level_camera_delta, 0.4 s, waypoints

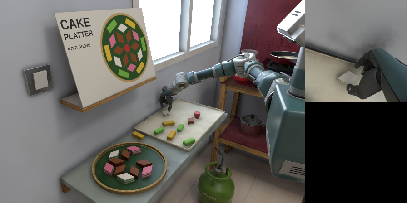R 81 610 1234, 1 100 0, -60 1 80, 27, tips 15 18 124, 15 76 125, 6 44 74, -10 40 66, -21 39 59. Base. Camera 666, 0 42 91, 100 -1 0

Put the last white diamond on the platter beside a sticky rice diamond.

R503530501501501501501t500499500i500501500m500500500r500500500l500500500 B500500500
